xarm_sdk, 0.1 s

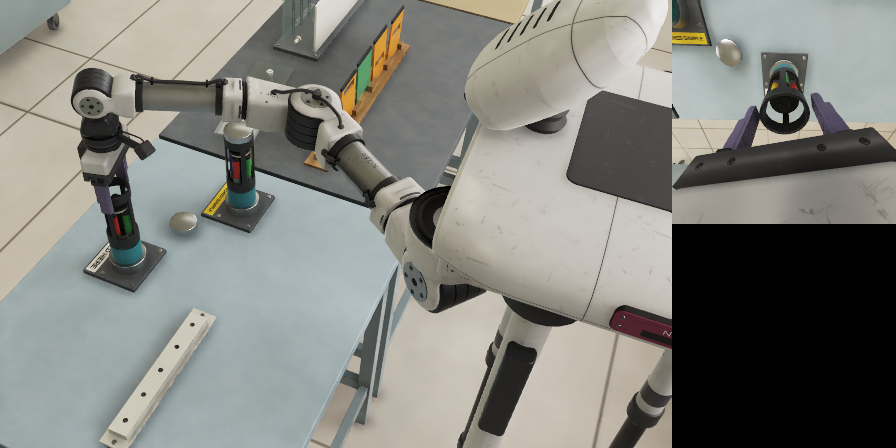R 871 -60 203, 0 0 -100, -23 97 0, 72. Base. Camera 152 759 1205, 23 -66 -72, -93 -37 5
arm.set_servo_cartesian([870.9, -60.2, 202.6, 179.9, 0.2, -166.5])
arm.set_gripper_position(559)
base.move(0.0, 0.0, 0.0)

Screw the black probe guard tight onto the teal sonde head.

arm.set_servo_cartesian([870.9, -60.3, 202.8, 179.9, 0.2, -166.6])
arm.set_gripper_position(389)
